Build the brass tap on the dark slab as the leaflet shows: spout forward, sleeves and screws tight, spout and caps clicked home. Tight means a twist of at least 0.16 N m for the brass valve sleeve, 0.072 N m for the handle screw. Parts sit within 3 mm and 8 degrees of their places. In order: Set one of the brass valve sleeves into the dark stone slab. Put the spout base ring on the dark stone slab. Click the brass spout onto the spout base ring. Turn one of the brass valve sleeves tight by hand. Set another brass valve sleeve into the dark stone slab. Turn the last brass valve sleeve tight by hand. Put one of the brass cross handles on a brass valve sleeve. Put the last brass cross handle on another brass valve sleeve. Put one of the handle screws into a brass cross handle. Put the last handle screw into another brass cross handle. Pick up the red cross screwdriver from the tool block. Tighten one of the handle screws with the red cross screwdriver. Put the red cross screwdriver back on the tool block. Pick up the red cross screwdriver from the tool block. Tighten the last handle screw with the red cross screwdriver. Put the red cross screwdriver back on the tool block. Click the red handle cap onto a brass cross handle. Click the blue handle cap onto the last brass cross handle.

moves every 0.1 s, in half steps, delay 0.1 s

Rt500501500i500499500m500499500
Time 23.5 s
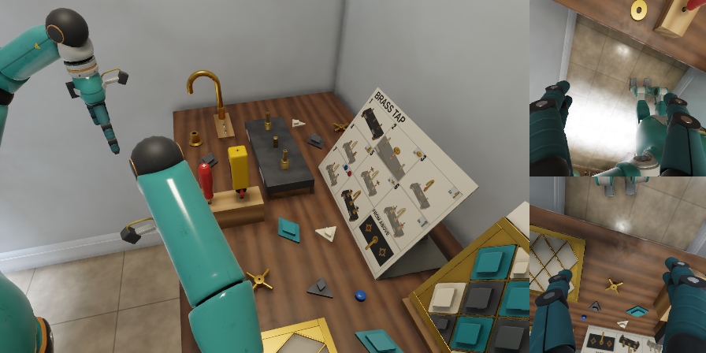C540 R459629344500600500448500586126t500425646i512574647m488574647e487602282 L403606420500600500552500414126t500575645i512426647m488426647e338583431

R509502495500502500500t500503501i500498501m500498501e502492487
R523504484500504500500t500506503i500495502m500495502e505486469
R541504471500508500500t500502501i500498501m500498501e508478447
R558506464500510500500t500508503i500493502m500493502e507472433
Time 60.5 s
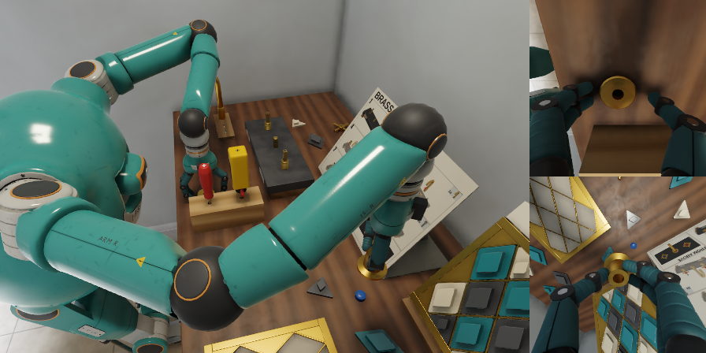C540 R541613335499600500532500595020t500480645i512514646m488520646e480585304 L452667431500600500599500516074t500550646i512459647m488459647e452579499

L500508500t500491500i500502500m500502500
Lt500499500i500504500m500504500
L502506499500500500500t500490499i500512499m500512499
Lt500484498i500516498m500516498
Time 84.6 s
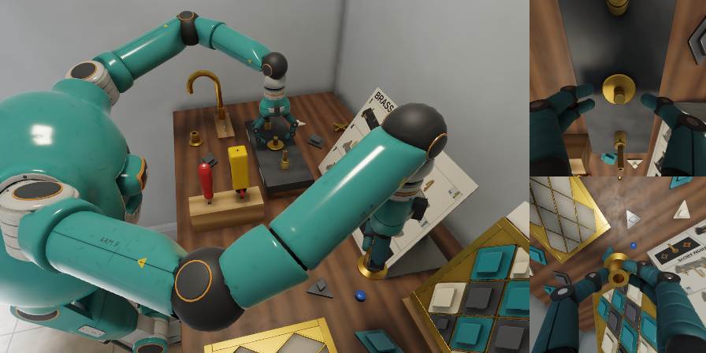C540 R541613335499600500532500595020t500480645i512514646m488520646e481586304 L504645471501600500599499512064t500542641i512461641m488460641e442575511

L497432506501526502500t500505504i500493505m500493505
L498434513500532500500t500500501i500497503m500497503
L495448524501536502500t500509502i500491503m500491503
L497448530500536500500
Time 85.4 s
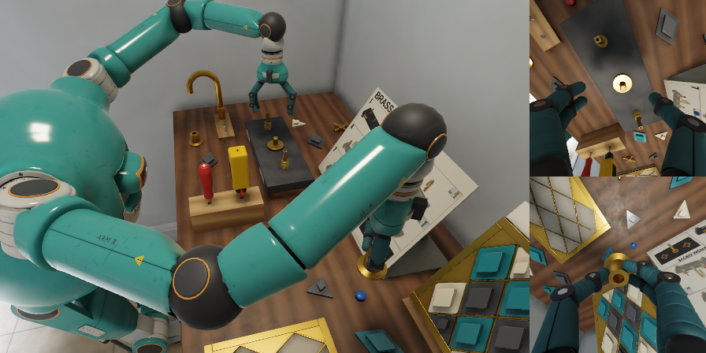C540 R541613335499600500532500595020t500480645i512514646m488520646e480585304 L503625478500600500596500472090t500554645i512447647m488447647e436567513

L500500500
hold
L500500500
Lt500503501i500497501m500497501
Lt500510502i500490501m500490501
L500500500500502500500t500513502i500485501m500485501
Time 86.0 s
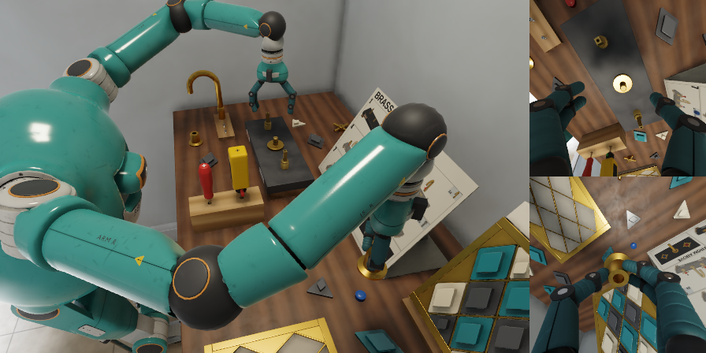C540 R541613335499600500532500595020t500480645i512514646m488520646e480585304 L503625478500600500596500472098t500558646i512443647m488443647e436567513

Lt500516499i500487500m500487500
Li500489499m500488499
Lt500507498
hold
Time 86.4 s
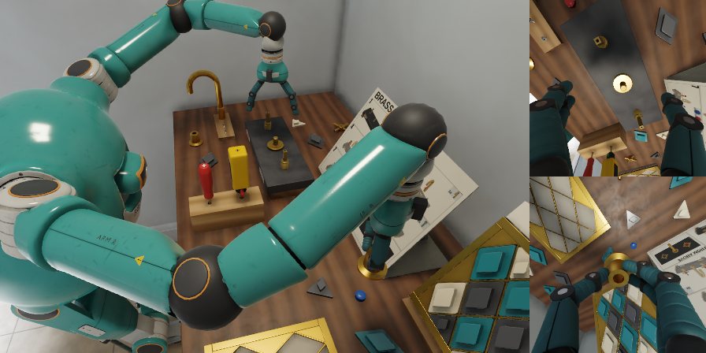C540 R541613335499600500532500595020t500480645i512514646m488520646e480585304 L503625478500600500596500472126t500573646i512427647m488427647e436567513

hold
L495494512500506500500t500498500m500501500
L489488525500512500500t500495500i500504500m500505500
L483478538500520500500t500494500i500505500m500505500
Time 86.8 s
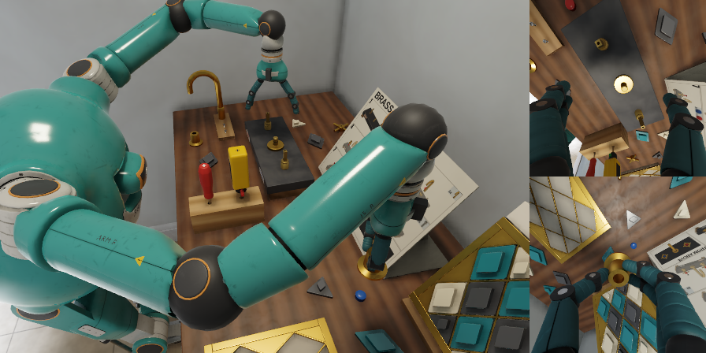C540 R541613335499600500532500595020t500480645i512514646m488520646e480585304 L502623480500600500595500467126t500572645i512427647m488428647e435567514

L477472548500526500500t500495500i500508500m500508500
L472470556500530500500t500496500i500504500m500504500
L470472559501532502500t500493500i500507500m500507500
L470474564501534502500t500492500i500504500m500504500
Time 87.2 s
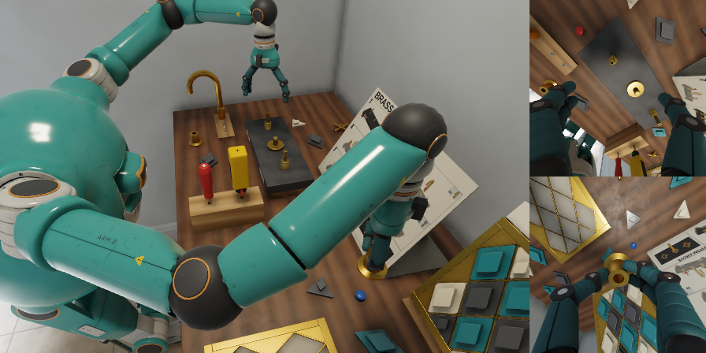C540 R541613335499600500532500595020t500480645i512514646m488520646e480585304 L496617492500600500585500448113t500565645i512435647m488435647e427566520

L470474567500534500500t500491500i500507500m500507500
L464482565500534500500t500493500i500509500m500509500
L460490566500534500500t500494500m500510500
L459496564500534500500t500494500i500509500m500509500
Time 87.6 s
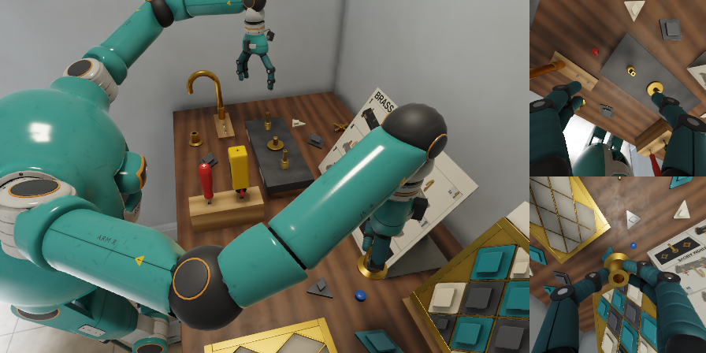C540 R541613335499600500532500595020t500480645i512514646m488520646e480585304 L488613507500600500569500427094t500556646i512445647m488445647e417567525

L458498562501532502500t500494500i500507500
L453502562501532502500t500494500i500504500m500504500
L450502562500532500500t500493500i500507500m500507500
L446500562500532500500t500493500i500504500m500509500
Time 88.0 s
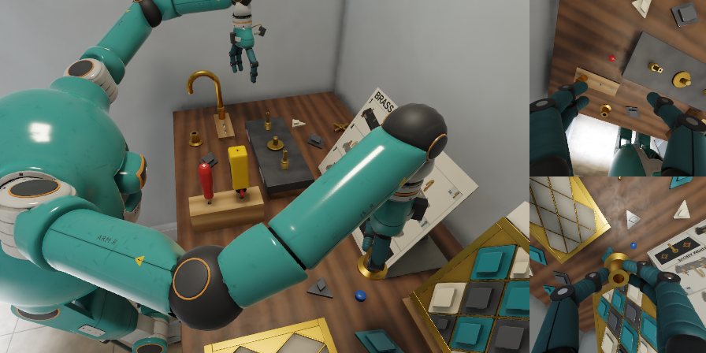C540 R541613335499600500532500595020t500480645i512514646m488520646e480585304 L478613520500600500549500413080t500549646i512452647m488452647e405568530

L445500560500530500500t500493500i500507500
L446502555500528500500t500493500
L448504549501526502500t500494500i500505500m500505500
L459502541501522502500i500505500m500505500
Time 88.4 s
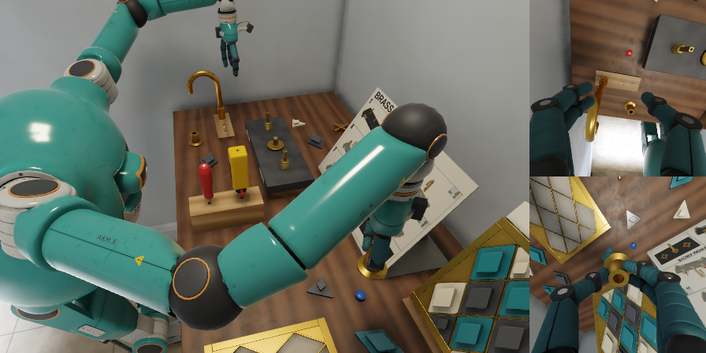C540 R541613335499600500532500595020t500480645i512514646m488520646e480585304 L466614532500600500529500404064t500540646i512458647m488459647e393569533

L471502529500516500500t500497500i500505500
L484502516t500500499i500500499m500500499
L496500505500502500500t500495499i500503499m500504499
Lt500499500i500502500m500501500
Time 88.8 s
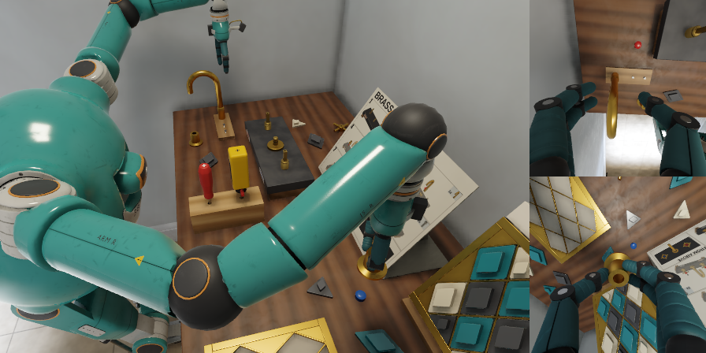C540 R541613335499600500532500595020t500480645i512514646m488520646e480585304 L462614537500600500522500402058t500538645i512461646m488463646e389569533

Lt500496500i500504500m500503500
L500502500t500500501i500500501m500500501
L497506499t500501500i500501500
L496514500t500501500i500501500m500501500
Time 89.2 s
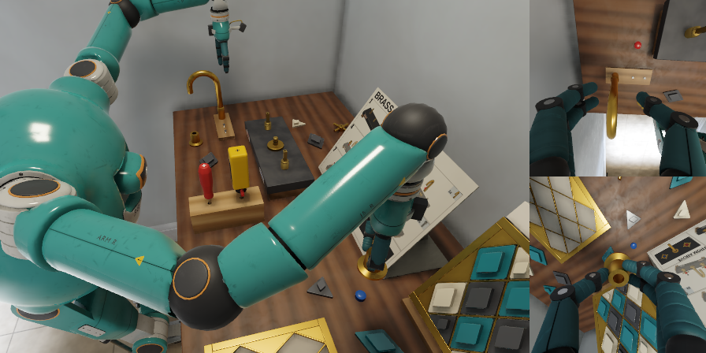C540 R541613335499600500532500595020t500480645i512514646m488520646e480585304 L462614536500600500522500402055t500536645i512463647m488464647e389569533

L491522501m500501500
L489526502i500501500
L488528503t500496500i500503500m500503500
L487532501t500497500i500503500
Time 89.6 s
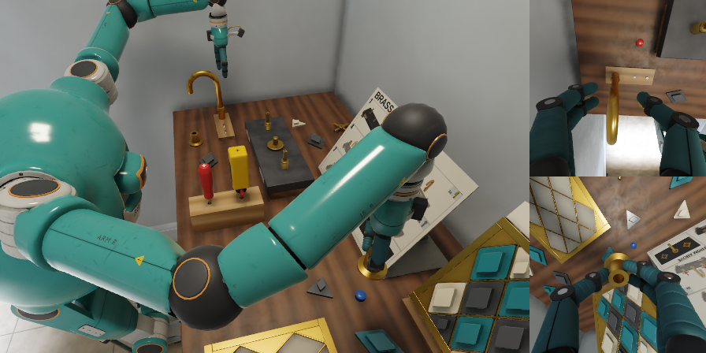C540 R541613335499600500532500595020t500480645i512514646m488520646e480585304 L460620537500600500522500402053t500536645i512465647m488466647e386570533

L486534499t500495499i500504499m500504499
L487534501t500498500i500503500m500502500
L486534499t500497500i500503500m500503500
L486534496t500499500
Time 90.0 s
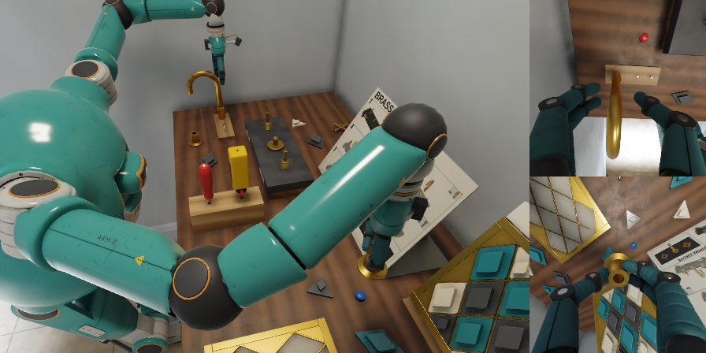C540 R541613335499600500532500595020t500480645i512514646m488520646e480585304 L457627537500600500522500402046t500532645i512469646m488469647e383571533

L487530498t500497500i500503500m500503500
L488528500t500499500i500502500m500501500
L490524499t500497500i500502500m500503500
L492518498t500500501i500500501m500500499
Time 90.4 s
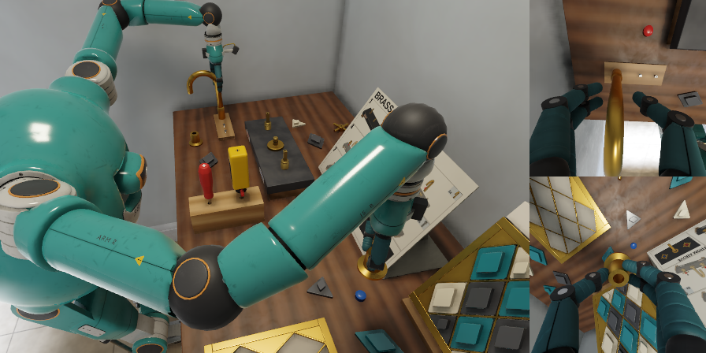C540 R541613335499600500532500595020t500480645i512514646m488520646e480585304 L455634536500600500522500402041t500529645i512471646m488471647e380571533

Li500500501m500499500
L498502501i500499500m500499500
Lt500501500
Li500500499
L500500500t500495500i500505500m500504500
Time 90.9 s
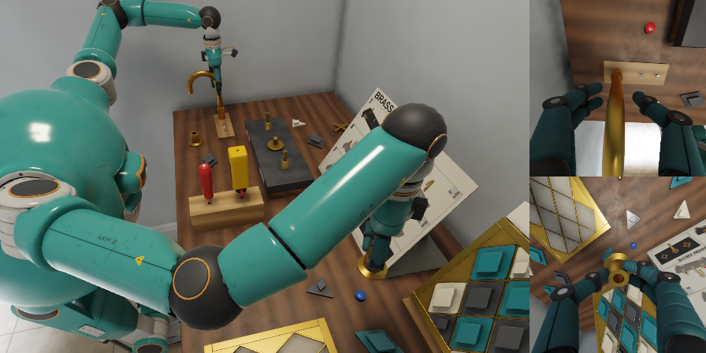C540 R541613335499600500532500595020t500480645i512514646m488520646e480585304 L454635536500600500522500402042t500530646i512471647m488471646e380571533

Lm500505500
Lt500494500m500505500
Lt500494500i500505500m500505500
Lt500494500i500505500m500505500
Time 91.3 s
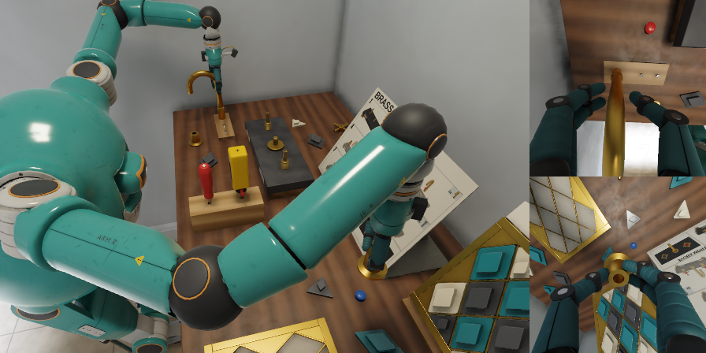C540 R541613335499600500532500595020t500480645i512514646m488520646e480585304 L454635536500600500522500402030t500523646i512476647m488476646e380571533

Lt500494500i500505500m500505500
Lt500494500i500505500m500505500
Lt500494500i500505500m500505500
Lt500494500i500505500m500505500
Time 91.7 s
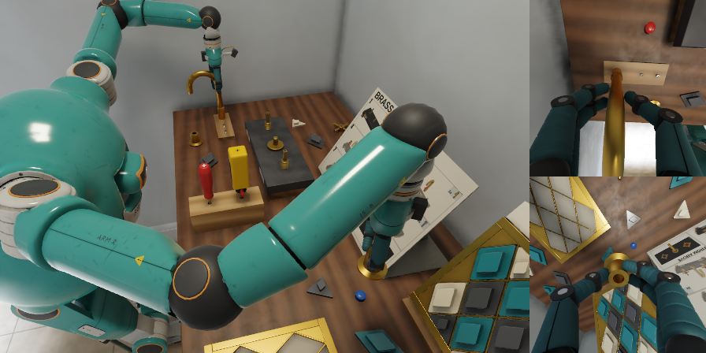C540 R541613335499600500532500595020t500480645i512514646m488520646e480585304 L454635536500600500522500402017t500516646i512482647m488482646e380571533

Lt500499500i500505500m500505500
Li500505500m500500499
Lt500497499i500501500m500501500
Lt500486494i500507497m500508497
Lt500478490i500513494m500515495
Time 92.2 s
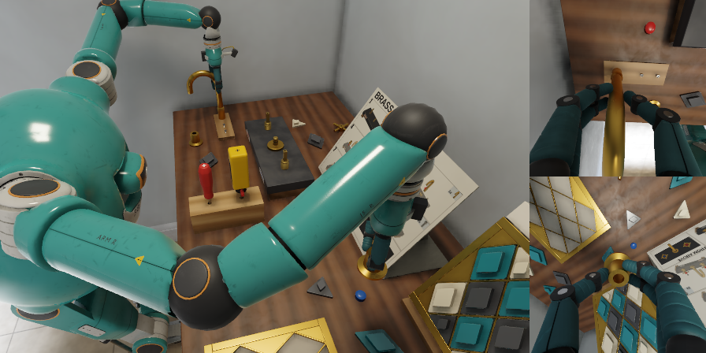C540 R541613335499600500532500595020t500480645i512514646m488520646e480585304 L454635536500600500522500402014t500515646i512485647m488483647e380571533

Lt500479490i500515494m500516494
Li500514494
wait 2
L500492500
L498486501
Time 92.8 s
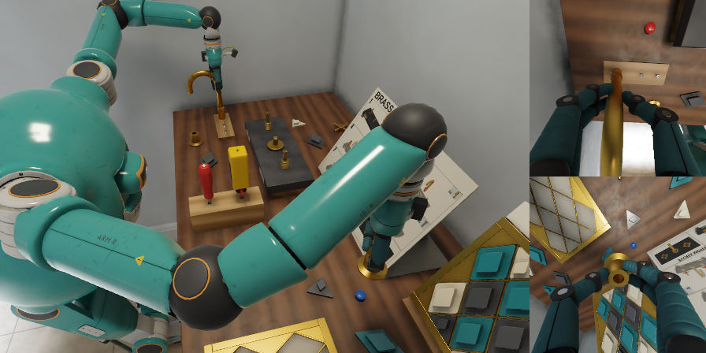C540 R541613335499600500532500595020t500480645i512514646m488520646e480585304 L454635536500600500522500402010t500513645i512486646m488485646e380571533

L499478503t500480490i500515494m500516494
L499468503t500477488i500517492m500518492
L500458500t500474486i500518492m500520491
L499456498t500473485i500519491
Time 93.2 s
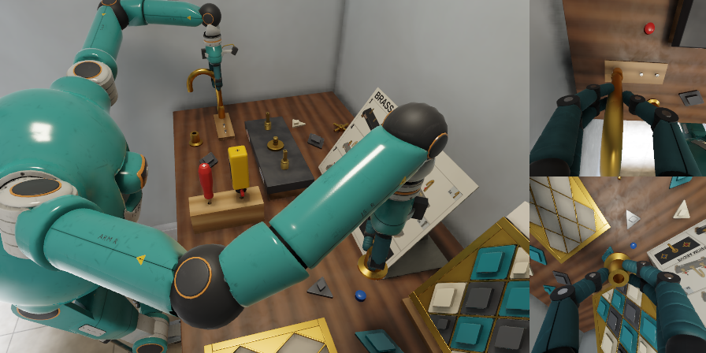C540 R541613335500600500532500595020t500480645i512514646m488520646e480585304 L454630537500600500522500402010t500513645i512487646m488485647e379571533

L501462497m500521490
L503464501
L500468500
L499470498
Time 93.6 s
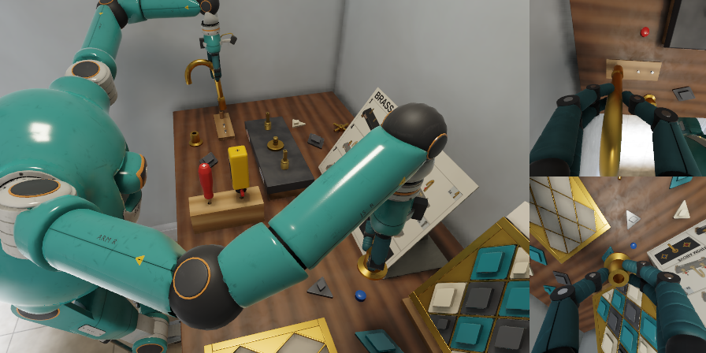C540 R541613335499600500532500595020t500480645i512514646m488520646e480585304 L454622536500600500522500402009t500512645i512487646m488485647e380570533

L499472498
L501474497
L502478499
L499482498
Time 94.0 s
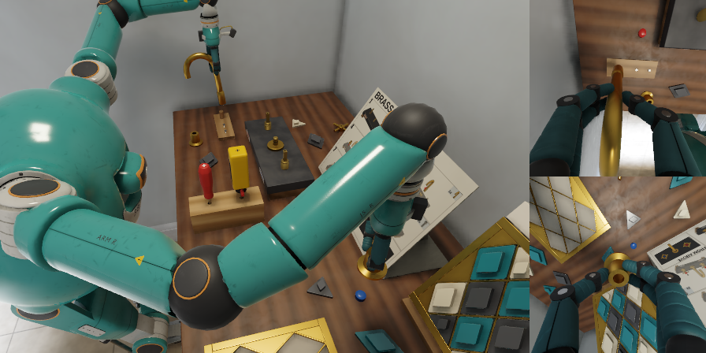C540 R541613335499600500532500595020t500480645i512514646m488520646e480585304 L454617536500600500522500402009t500512645i512487646m488485647e380570533

L499490498
hold
hold
L505492492501500502500
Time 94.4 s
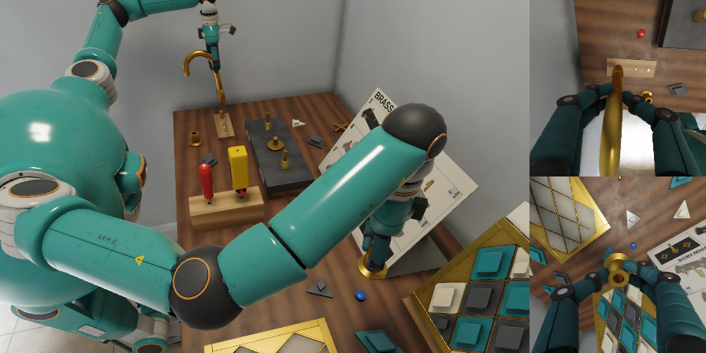C540 R541613335499600500532500595020t500480645i512514646m488520646e480585304 L454616536500600500522500402009t500512645i512487646m488485647e380569533

L513484483
L524474477500500504500
L529468474500498507500
L536464470500498507500
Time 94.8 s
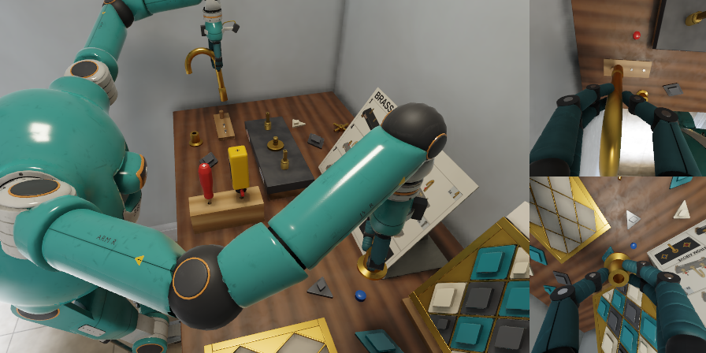C540 R541613335499600500532500595020t500480645i512514646m488520646e480585304 L459611531498600500522501402009t500512645i512487646m488485647e387569533

L539464468501498506500
L540466465501500506500
L537472464501500506500
L536480463501498506500e554490485
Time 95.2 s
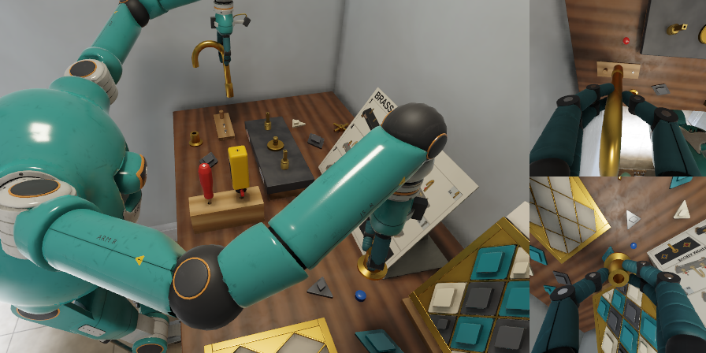C540 R541613335499600500532500595020t500480645i512514646m488520646e480585304 L467604524493600501523502403009t500512645i512487646m488485647e400569531

L538486462501498506500
L540492458500500504500
L542494457
L539496456
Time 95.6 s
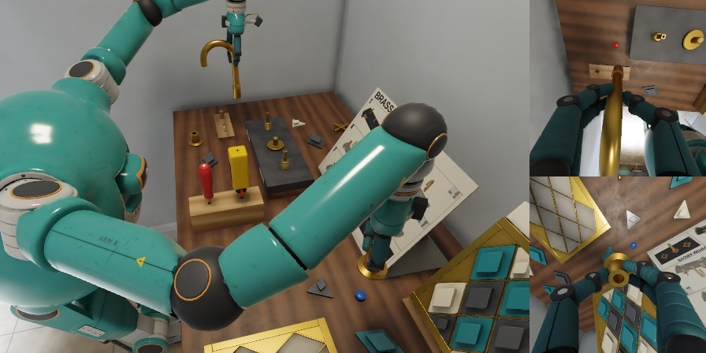C540 R541613335499600500532500595020t500480645i512514646m488520646e480585304 L476602515490600501523504403009t500512645i512487646m488485647e412567527

L538496454
L540496453
L542494452e540484474
L540496453
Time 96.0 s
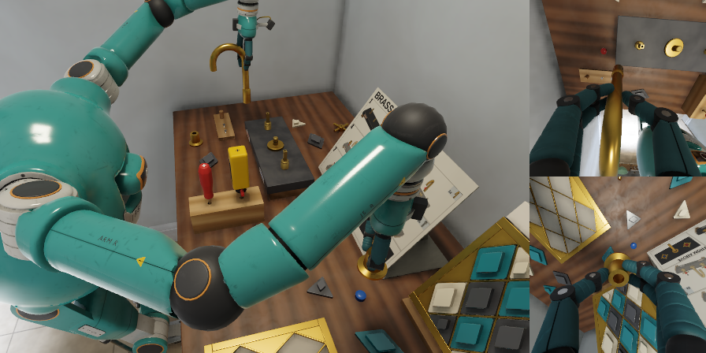C540 R541613335499600500532500595020t500480645i512514646m488520646e480585304 L485602505490599501523504403009t500512645i512487646m488485647e421566523

L538498454e538484470
L538504454e539484468
L537494453
L534496452
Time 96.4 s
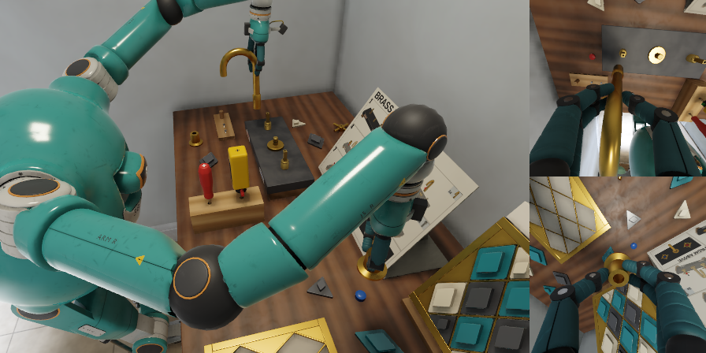C540 R541613335500600500532500595020t500480645i512514646m488520646e480584304 L493601495490600501523504403009t500512645i512487646m488485647e430562516

L531508454
L530512452e531496470
L527516451
L525518455
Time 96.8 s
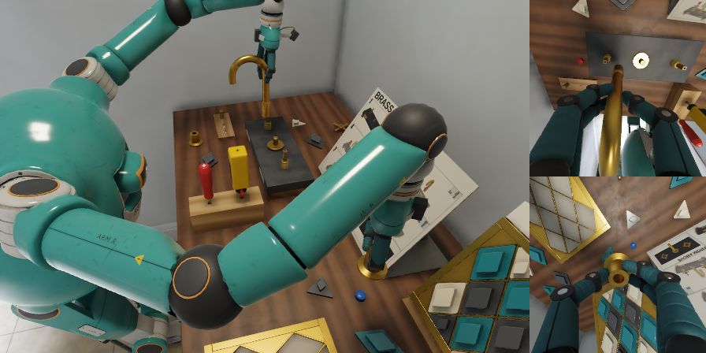C540 R541614335499600500532500595020t500480645i512514646m488520646e480585304 L500605484490599501523504403009t500512645i512487646m488485647e437562509

L522516459
L516518468
L511514475
L505506488
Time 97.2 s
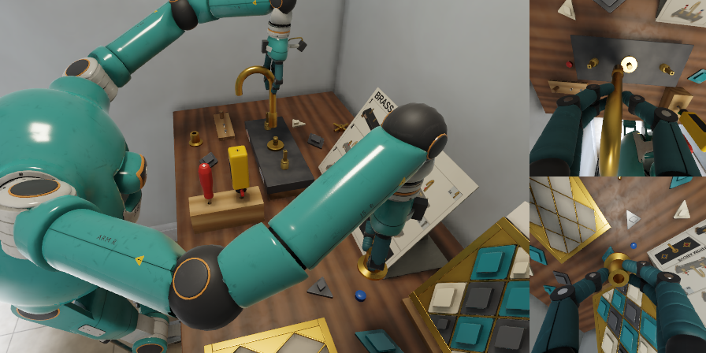C540 R541613335499600500532500595020t500480645i512514646m488520646e480585304 L504608477490600501523504403009t500512645i512487646m488485647e442564505

hold
L500498500
Ri500484493m500476490
hold
L500498496
L500498488
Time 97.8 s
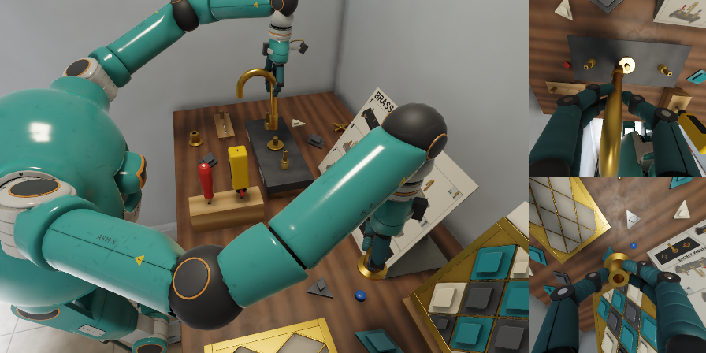C540 R541613335499600500532500595020t500480645i512514646m488520646e480585304 L504609476490600501523504403009t500512645i512487646m488485647e442564505

L502500483
L503502482
L504504484
L504506486
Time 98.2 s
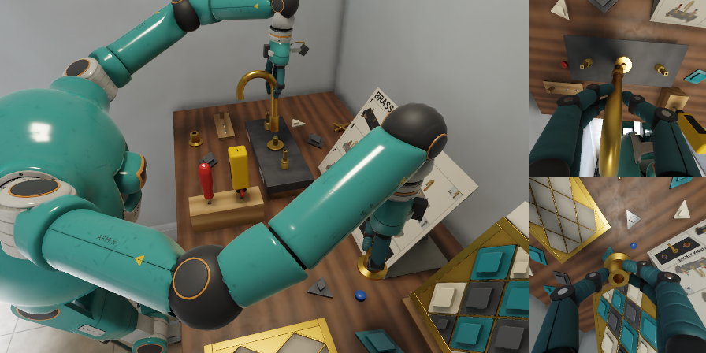C540 R541613335499600500532500595020t500480645i512514646m488520646e480585304 L505609473490600501523504403009t500512645i512487646m488485647e444564503

L502508487
L500510488
L500508493
L501506495
